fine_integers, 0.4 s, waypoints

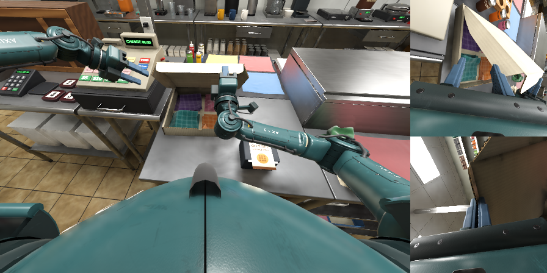R 554 -65 272, 98 -3 22, 22 -1 -98, 3. L 605 245 222, 42 -63 -66, -13 -76 64, 49. Base. Head 0 52. Camera 104 0 495, 62 0 -79, 0 -100 0
55449,-6540,27183,-10320,10683,-13346,252,60505,24472,22221,23617,327,5785,4941,0,0,0,6,9078

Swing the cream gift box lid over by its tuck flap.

52266,-6393,23701,-10771,11170,-13105,502,60514,24259,22759,23703,3225,4294,4941,-13,3,2,-23,9061
